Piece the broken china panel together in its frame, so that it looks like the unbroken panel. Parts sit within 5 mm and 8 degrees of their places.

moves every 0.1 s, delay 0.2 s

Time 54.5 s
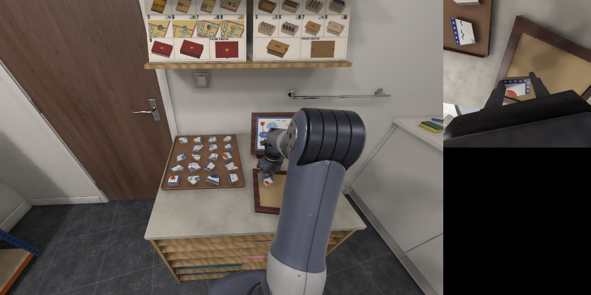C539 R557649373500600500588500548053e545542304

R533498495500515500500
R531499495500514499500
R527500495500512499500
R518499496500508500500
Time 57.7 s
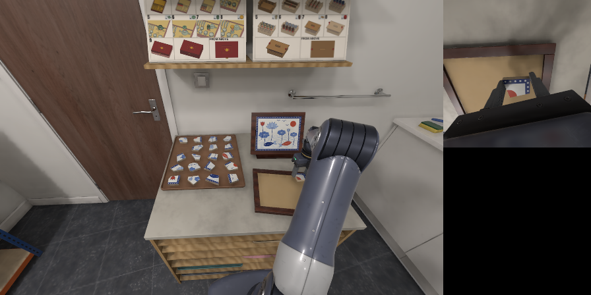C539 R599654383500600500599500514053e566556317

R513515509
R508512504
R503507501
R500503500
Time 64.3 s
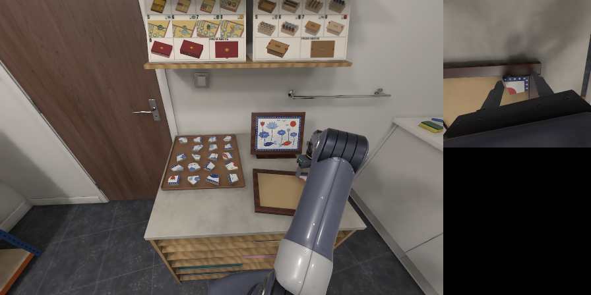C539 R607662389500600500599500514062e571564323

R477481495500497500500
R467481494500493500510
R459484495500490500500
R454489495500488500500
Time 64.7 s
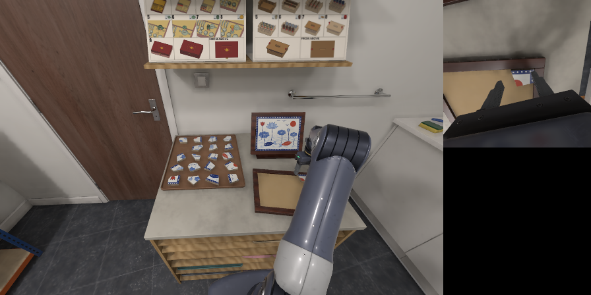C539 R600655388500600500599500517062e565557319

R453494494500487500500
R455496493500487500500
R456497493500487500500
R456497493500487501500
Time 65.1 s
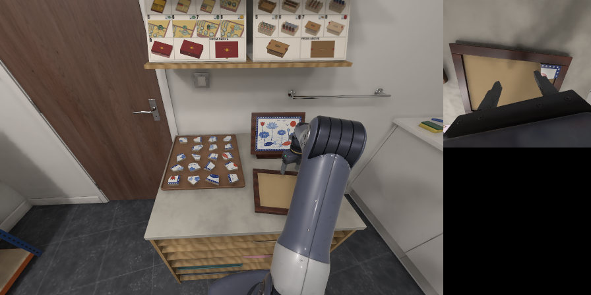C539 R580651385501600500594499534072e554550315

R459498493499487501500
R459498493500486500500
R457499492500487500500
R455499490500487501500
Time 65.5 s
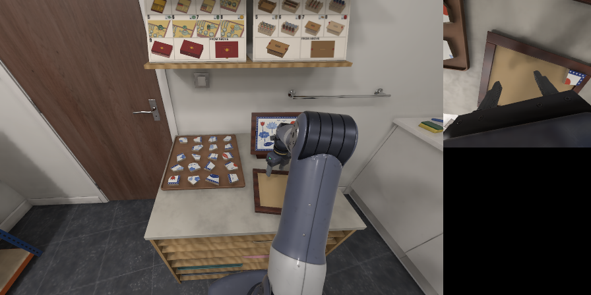C539 R561650383501600500585500553072e546546312

R456500491500487501500
R456500492500487500500
R455501492500487500500
R456500492500487501500
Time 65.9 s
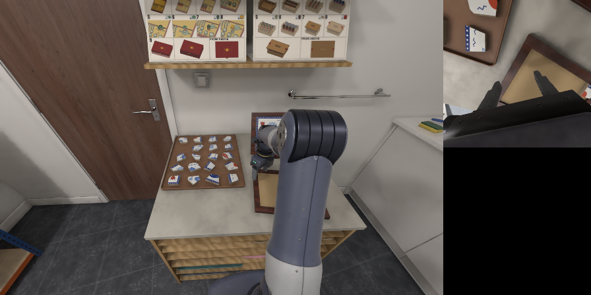C539 R542650379501600500573499569072e538544309

R458500492500487501500
R461501494500488500500
R468502495500490500500
R477501497500493501500
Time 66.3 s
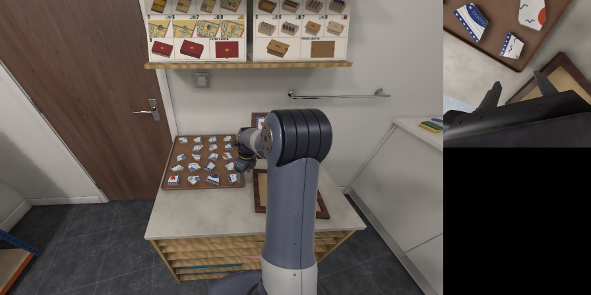C539 R523650376501600500558499582072e530543307

R485500498500496501500
R490500499500497501500
hold
R500499499
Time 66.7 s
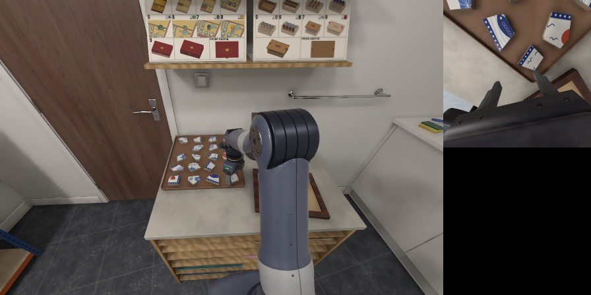C539 R513651375500600500550500587072e527544307

R501499499500500500500
hold
hold
hold
hold
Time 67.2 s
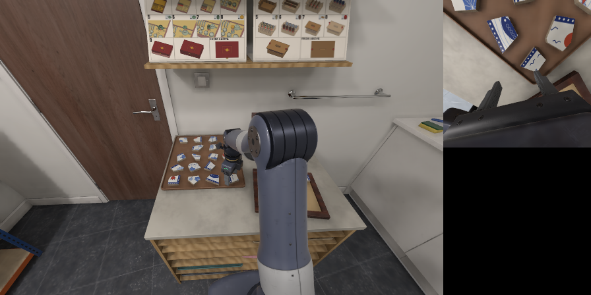C539 R513651375500600500549500587072e527544307

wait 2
B500502500
B499508499
B498517499
B497527499
B497536498
B496543497
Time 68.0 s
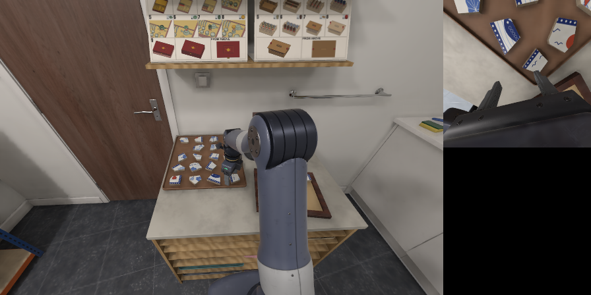C539 R512651375500600500549500587072e525544307

B495549497
R500499499 B494554497
B494560497
B494564497
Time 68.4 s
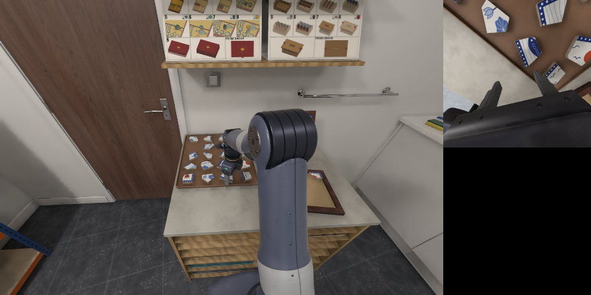C539 R512651375500600500549500587072e523544306

B494568496
B493569496
B493568496
B493567496
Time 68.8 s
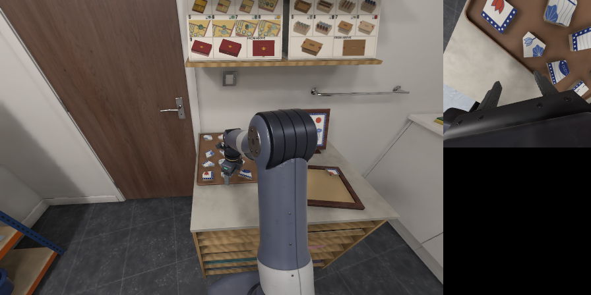C539 R513651375500600500549500587072e523543306

B494564496
B494561497
B495555497
B495550497
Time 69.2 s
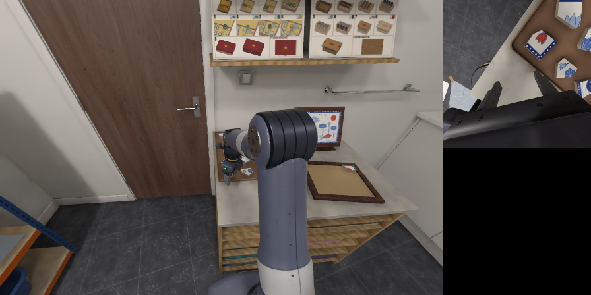C539 R513651375500600500549500587072e524543307

B496542498
B497535498
B497527498
B498518499
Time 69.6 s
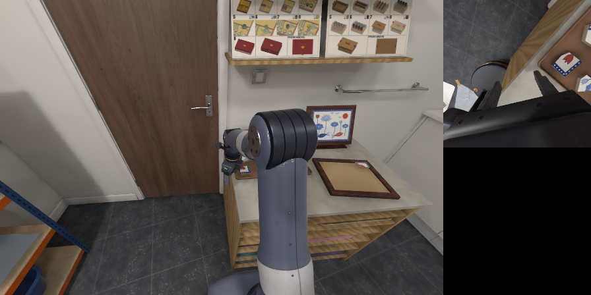C539 R513651375500600500549500587072e526543307

B499508500
B500503498
B500504493
B500509486
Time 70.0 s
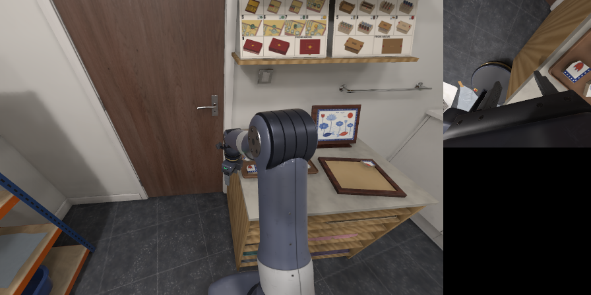C539 R513651375500600500549500587072e527543307

B500514479
B501518473
B501522467
B501526460
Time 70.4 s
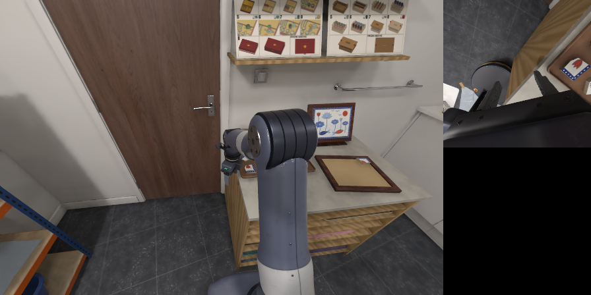C539 R513651375500600500549500587072e527544307

B501529454
B502533449
B502536444
B502539439
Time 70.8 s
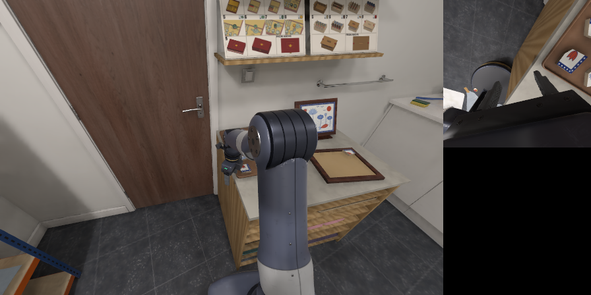C539 R512651375500600500549500587072e526544307

B502543434
B503546430
B503548427
B503549424
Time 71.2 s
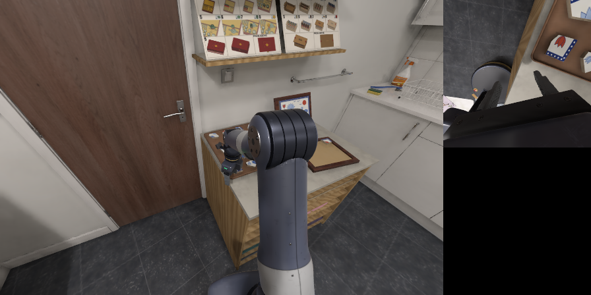C539 R512651375500600500549500587072e526544307

B504551420
B504552419
B504553418
B504554418
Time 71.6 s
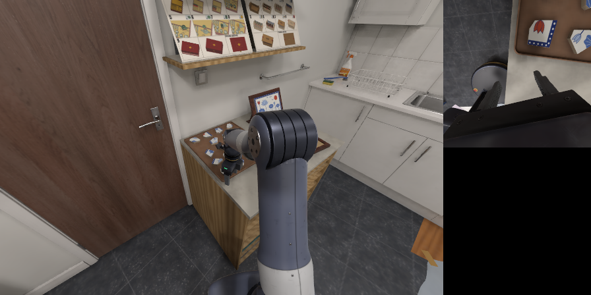C539 R513651375500600500549500587072e526543307

B504555416
B504554418
B504553417
B504552419
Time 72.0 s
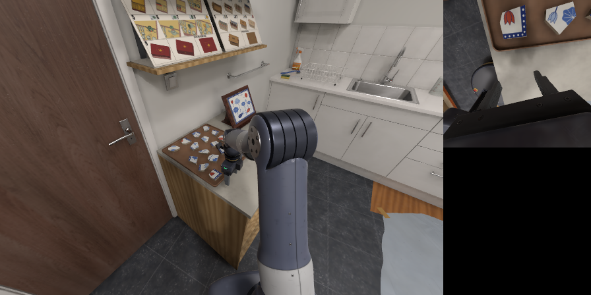C539 R513651375500600500549500587072e526544307

B504551421
B504551422
B503549425
B503546428
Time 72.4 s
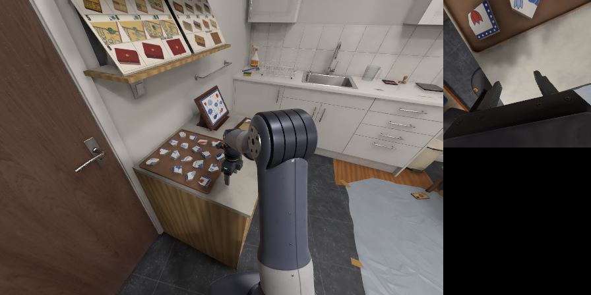C539 R513651375500600500549500587072e526544307

B503543433
B503542436
B502538442
B501534447
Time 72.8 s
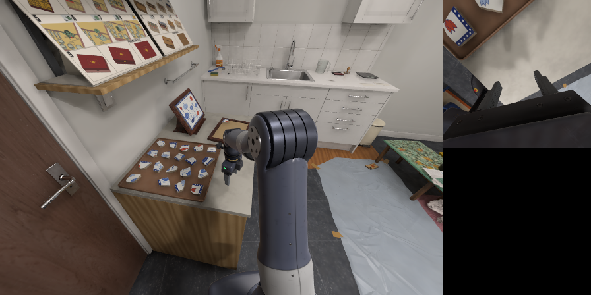C539 R513651375500600500549500587072e526544307

B501531451
B501528457
B501524464
B501519471
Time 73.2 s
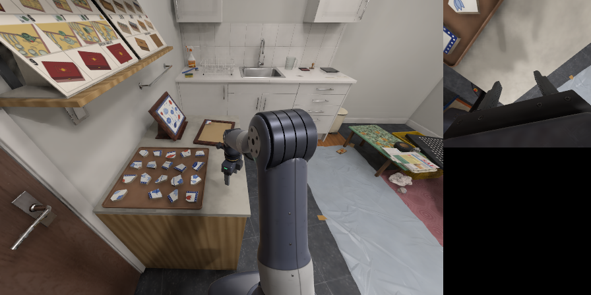C539 R513651375500600500549500587072e527543307

B501515476
B500511483
B500507489
B500504495
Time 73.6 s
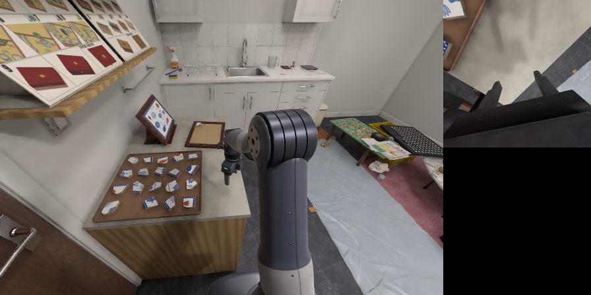C539 R513651375500600500549500587072e527543307

B500507499
B500518500
B500531501
B500544501
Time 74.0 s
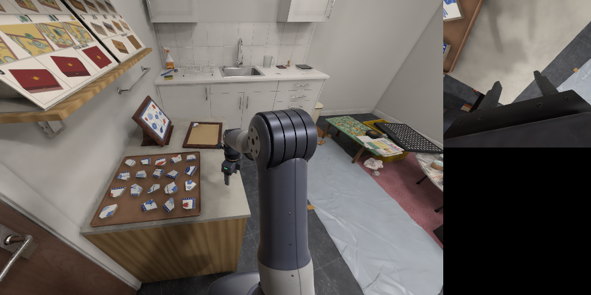C539 R512651375500600500549500587072e525544307

B500553500
B500557500
B500560500
B500561500
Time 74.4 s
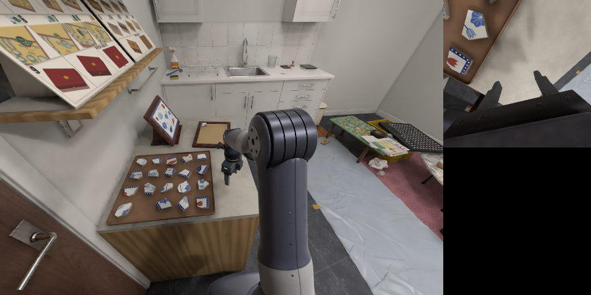C539 R513651375500600500549500587072e524543307

B500558501
B500554501
B500546500
B500534500
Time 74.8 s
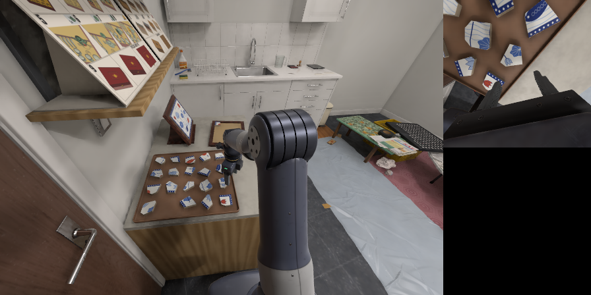C539 R513651375500600500549500587072e524543307

B500522500
hold
hold
hold
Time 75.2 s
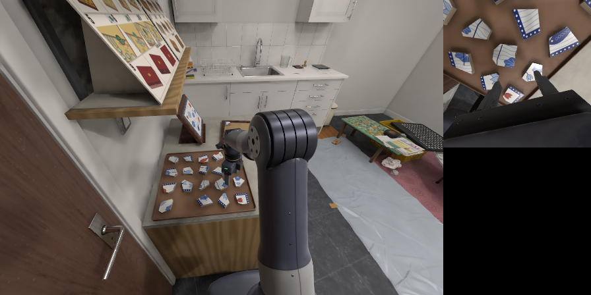C539 R513651375500600500549500587072e528543307

hold
hold
hold
hold
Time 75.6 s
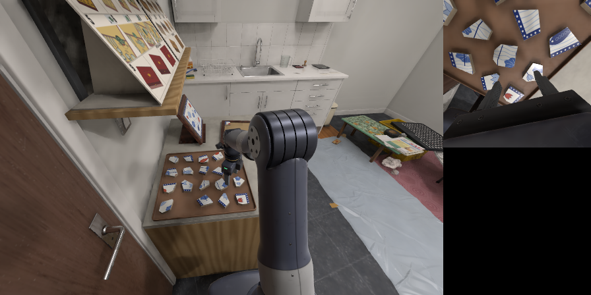C539 R513651375500600500549500587072e527543307

R497500499500499500500
R492500498500498500500
R484498498500495500500
R476497498500493500500
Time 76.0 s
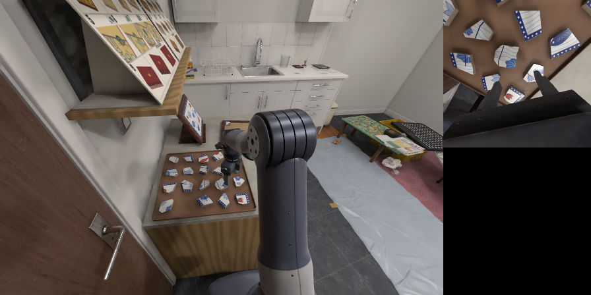C539 R511651375500600500547500588072e526544307

R468499498500491500500
R461501498500489500500
R458501497500488500500
R458500496500488501500
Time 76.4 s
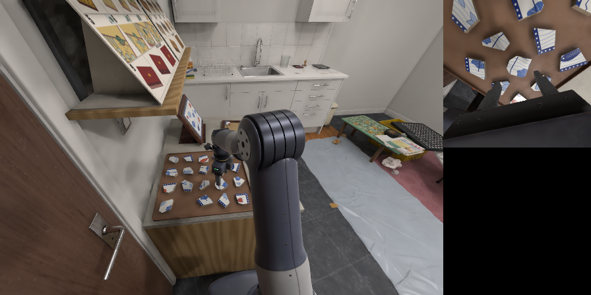C539 R497651374501600500535500594072e520545308

R458500497500488501500
R458500498500488500500
R459501498500488500500
R462502498500488501500
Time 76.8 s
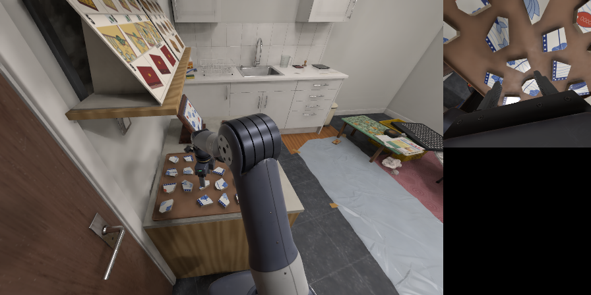C539 R478651373501600500517500599072e511548309

R461503498500488501500
R462503498500489501500
R462504498500488501500
R462506499500488501500
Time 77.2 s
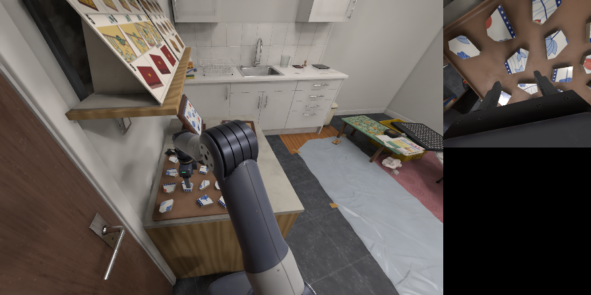C539 R460653372500600500499500600072e503554311

R463508498501491500500
R465509497501494500500
R471511497500496501500
R479512498
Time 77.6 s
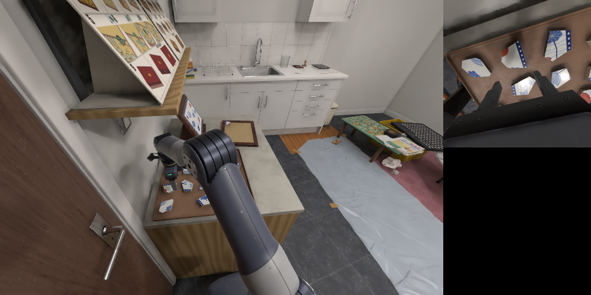C539 R444656372501600500484500599072e493561313

R488511499
R495508499
R500504499
hold
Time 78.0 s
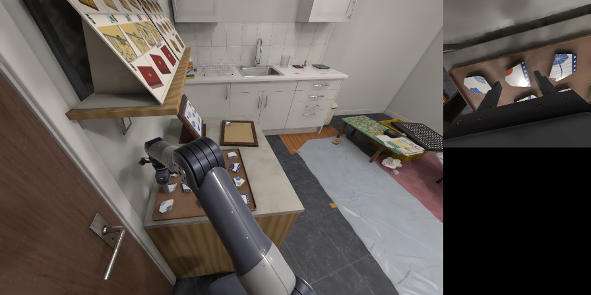C539 R437661371500600500483500599072e489566315

hold
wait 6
R500500499
R500502499
R501503499
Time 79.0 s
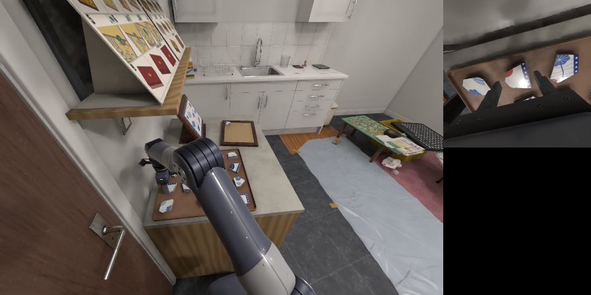C539 R437662371500600500483500599072e489566315

R502504499
R502505499
R501505499
R501504499
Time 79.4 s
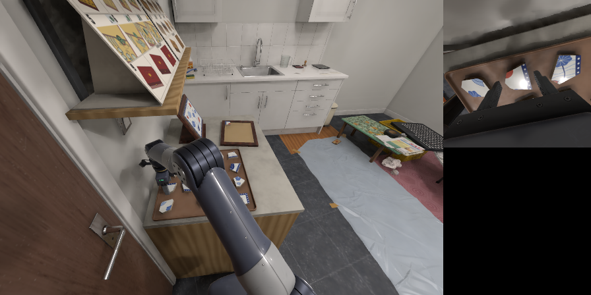C539 R437664371500600500483500599072e488567315

R501504499500501500500
R502504499
hold
hold
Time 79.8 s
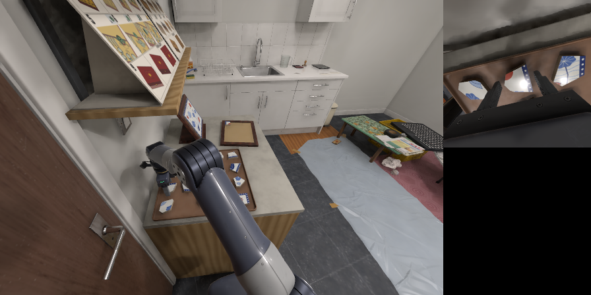C539 R437666371500600500484500599072e488568315

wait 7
R501499500500500500473
hold
hold
hold
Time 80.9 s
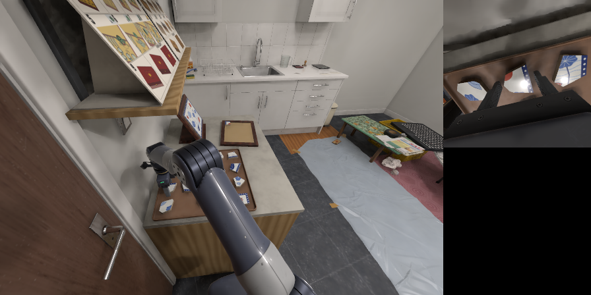C539 R437666371500600500484500599062e488568316

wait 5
R501498499
R501497498
R501495498
R501492499
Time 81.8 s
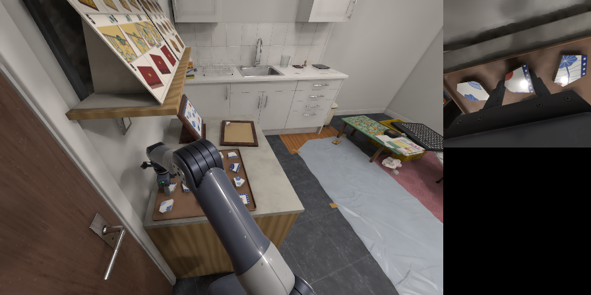C539 R437666371500600500484500599055e488567315

R501489500
R502485500
R503482500
R507479500
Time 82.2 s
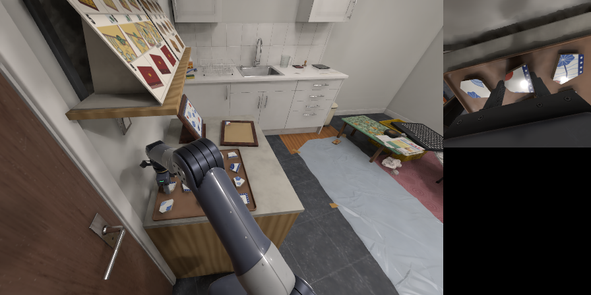C539 R438663371500600500484500599055e489566314

R514478500500502500500
R522479500500505500500
R531484501500509500500
R538489502500511500500
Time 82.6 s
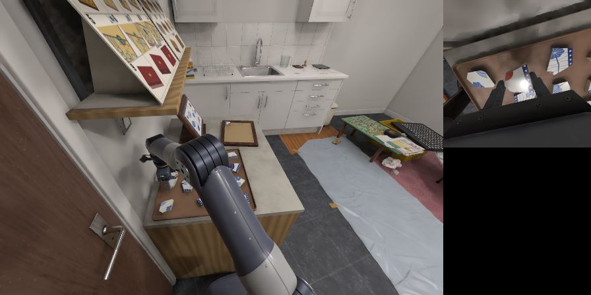C539 R442654371500600500486500599055e494560312

R542492502500512500500
R543496503500513499500
R543500504500514499500
R543501504500513500500
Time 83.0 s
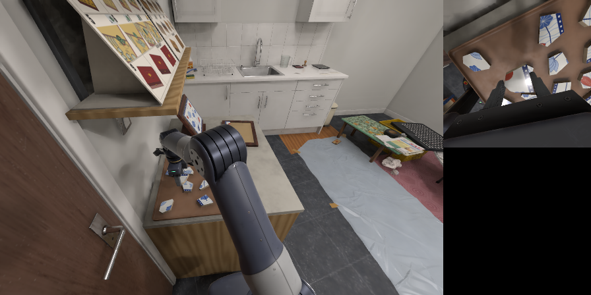C539 R458650372499600500503500600055e503553310

R543499503500513500500
R544497502500513500500
R545497503500513500500
R545498504500513499500
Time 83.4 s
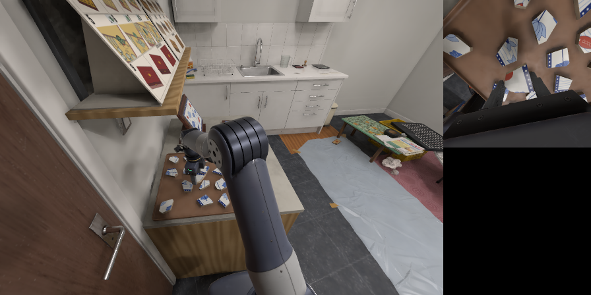C539 R477650374500600500524500597055e513548309

R545498504500513499500
R546498503500513500500
R547499502500513500500
R545500501500513499500
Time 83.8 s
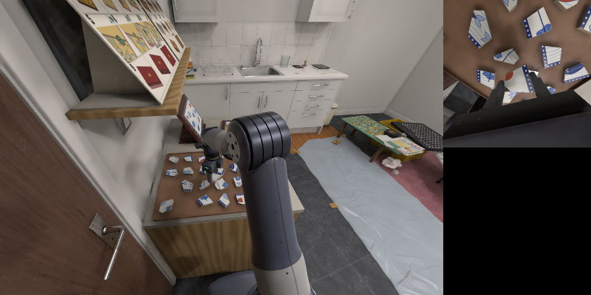C539 R497650376500600500543500590055e522545309

R543500501500513499500
R539500501500511500500
R531501503500509500500
R524501503500507500500
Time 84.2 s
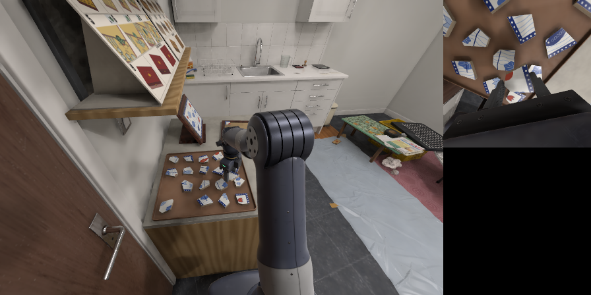C539 R516650377500600500560500580055e529544308

R516501502500504499500
R508500500501502499500
hold
R501499499
